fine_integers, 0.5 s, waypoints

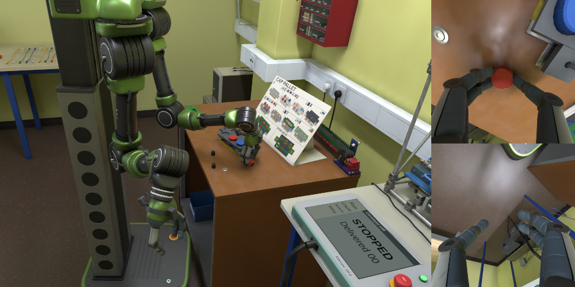R 207 -467 116, 16 0 -99, 55 83 9, 50, tips 0 -34 146, 12 33 146, -12 33 146. L 499 101 22, -2 -3 -100, 63 77 -3, 31, tips 0 24 144, 12 -24 146, -12 -24 146. Base. Camera 294 -1140 826, 4 86 -50, 100 -2 4
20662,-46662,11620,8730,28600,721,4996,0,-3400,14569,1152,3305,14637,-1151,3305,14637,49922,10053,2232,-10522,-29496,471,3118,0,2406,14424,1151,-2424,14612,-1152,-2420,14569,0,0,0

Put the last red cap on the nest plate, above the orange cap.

20682,-46676,11607,8728,28598,700,4994,0,-3386,14593,1151,3340,14642,-1151,3340,14642,49999,10025,4715,-10521,-29495,470,1618,0,889,13924,1151,-1013,14219,-1151,-1108,14216,-3,1,-2
